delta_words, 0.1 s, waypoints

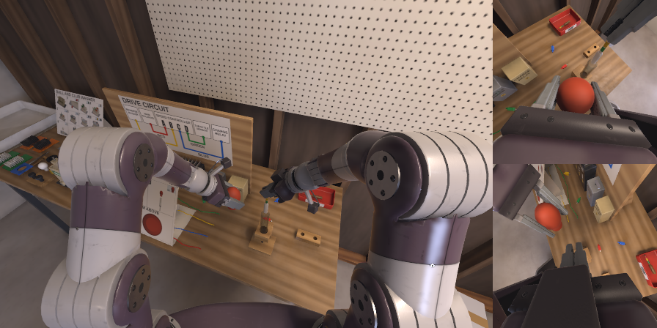R 63 531 418, -53 78 33, 53 0 85, 6. L -34 575 428, 61 76 22, 33 0 -94, 55. Base. Camera 882, 0 70 72, 100 0 0

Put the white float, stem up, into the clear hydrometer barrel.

R down 44 away 2 tipaway 0 close 1 L right 1 up 1 away 1 ccw 1 close 10 B500500500
